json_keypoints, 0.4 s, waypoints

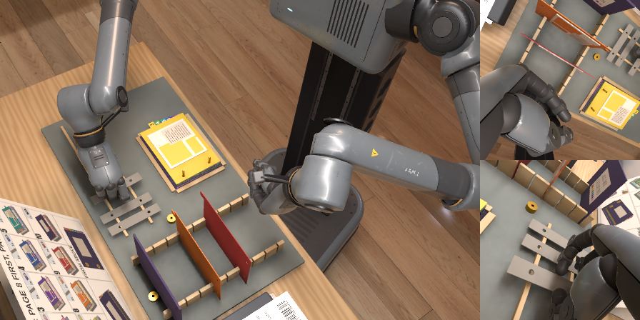R 555 -197 31, 0 0 -100, 44 90 0, 7, tips 17 29 108, 25 61 109, 6 45 64, -13 42 57. L 432 85 257, -50 -79 -36, -34 -20 92, 5, tips 17 -36 124, 24 -58 124, 6 -58 124, -14 -58 121. Camera 903 357 1091, -47 -31 -83, -63 77 6
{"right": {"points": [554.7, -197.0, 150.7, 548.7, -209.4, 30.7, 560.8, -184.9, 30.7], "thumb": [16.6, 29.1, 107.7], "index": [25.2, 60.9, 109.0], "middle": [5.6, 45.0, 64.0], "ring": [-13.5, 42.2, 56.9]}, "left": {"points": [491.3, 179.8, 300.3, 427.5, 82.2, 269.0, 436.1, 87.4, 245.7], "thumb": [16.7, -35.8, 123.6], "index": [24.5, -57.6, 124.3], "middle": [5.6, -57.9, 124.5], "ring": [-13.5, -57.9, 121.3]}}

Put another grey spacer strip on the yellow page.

{"right": {"points": [545.7, -194.5, 178.7, 541.3, -203.6, 58.7, 550.1, -185.7, 58.7], "thumb": [18.8, 41.1, 102.6], "index": [24.2, 50.0, 103.0], "middle": [5.6, 44.6, 64.5], "ring": [-13.4, 42.4, 57.4]}, "left": {"points": [491.5, 179.9, 300.2, 427.7, 82.3, 269.0, 436.3, 87.5, 245.6], "thumb": [17.3, -36.4, 123.2], "index": [24.3, -57.0, 124.5], "middle": [5.6, -58.0, 124.5], "ring": [-13.9, -57.8, 121.3]}}
